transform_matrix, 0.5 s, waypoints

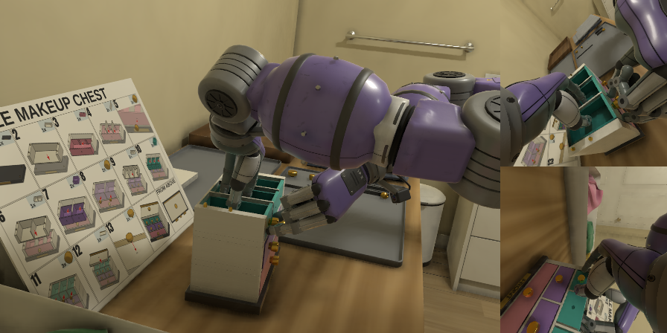R 619 182 132, 83 6 -55, -7 100 1, 19, tips 15 22 123, 15 69 125, 7 44 69, -10 42 62. L 689 158 136, 12 1 -99, -7 100 0, 24, tips 14 -28 124, 21 -66 125, 4 -67 125, -13 -67 122. Base. Camera 499 814 426, 24 -92 -32, -95 -28 9
right matrix: -0.550 -0.066 0.833 0.619 -0.031 0.998 0.059 0.182 -0.835 0.007 -0.551 0.132; gripper: 0.019; thumb: 0.015 0.022 0.123; index: 0.015 0.069 0.125; middle: 0.007 0.044 0.069; ring: -0.010 0.042 0.062
left matrix: -0.990 -0.071 0.122 0.689 -0.071 0.997 0.010 0.158 -0.122 0.001 -0.993 0.136; gripper: 0.024; thumb: 0.014 -0.028 0.124; index: 0.021 -0.066 0.125; middle: 0.004 -0.067 0.125; ring: -0.013 -0.067 0.122
base: 0.000 0.000 0.000

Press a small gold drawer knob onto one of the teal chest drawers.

right matrix: -0.550 -0.066 0.833 0.606 -0.031 0.998 0.059 0.180 -0.835 0.007 -0.551 0.132; gripper: 0.000; thumb: 0.019 0.058 0.111; index: 0.020 0.037 0.111; middle: 0.007 0.044 0.070; ring: -0.010 0.040 0.062
left matrix: -0.990 -0.071 0.122 0.689 -0.070 0.997 0.009 0.158 -0.122 0.000 -0.993 0.136; gripper: 0.023; thumb: 0.015 -0.028 0.124; middle: 0.004 -0.066 0.125
